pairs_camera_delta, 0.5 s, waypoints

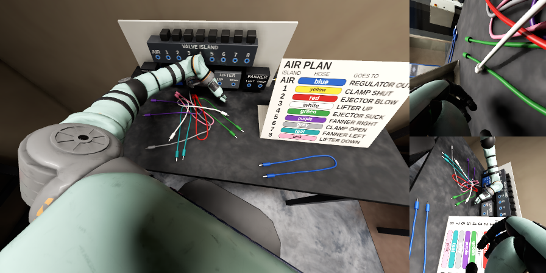R 407 45 233, 28 24 93, -72 -59 37, 13, tips 14 22 90, 14 58 91, 5 36 62. L 90 -193 691, 47 16 87, -55 -71 43, 20, tips 14 -17 90, 14 -62 91, 5 -36 62. Base. Head 30 56. Camera 536, -5 -49 -87

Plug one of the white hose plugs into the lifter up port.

R: position x=+0 y=+0 z=+0 grip=-1 thumb thumb_x=+0 thumb_y=+0 thumb_z=+0 index index_x=+0 index_y=+0 index_z=+0 middle middle_x=+0 middle_y=+0 middle_z=+0 | L: position x=-1 y=+31 z=-34 rotation rx=+0.1 ry=+2.8 rz=+16.7 grip=-7 thumb thumb_x=+0 thumb_y=-2 thumb_z=+1 index index_x=+1 index_y=+5 index_z=+0 middle middle_x=+0 middle_y=+0 middle_z=+0 | base forward=+0 left=+0 turn_left=+0.0
